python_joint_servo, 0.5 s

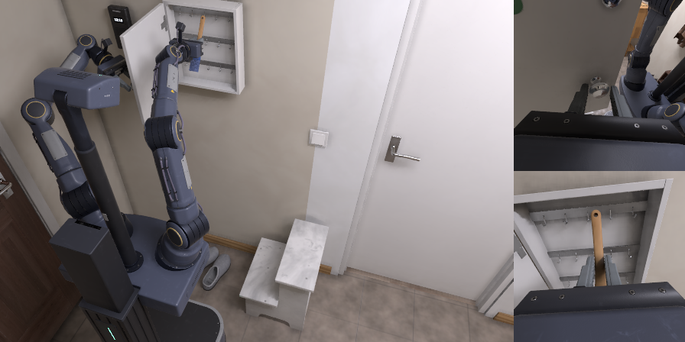R joints -69 33 -51 62 -39 32 -135, 634 -21 1508, 99 0 -16, 0 -100 0, 17. L joints 40 34 74 56 12 105 -71, 438 169 1396, -23 -86 -44, -96 26 -1, 36. Torso joints 595. Camera -619 -662 2156, 69 23 -69, 31 -95 0
right.servo_j([-1.201, 0.578, -0.894, 1.076, -0.675, 0.551, -2.364])
right.gripper.move(0.017)
left.servo_j([0.694, 0.587, 1.285, 0.984, 0.207, 1.824, -1.232])
left.gripper.move(0.036)
torso.move(0.595)

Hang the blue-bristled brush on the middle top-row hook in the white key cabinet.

right.servo_j([-1.111, 0.660, -0.830, 0.954, -0.627, 0.577, -2.388])
right.gripper.move(0.000)
left.servo_j([0.702, 0.580, 1.285, 0.997, 0.209, 1.823, -1.226])
left.gripper.move(0.000)
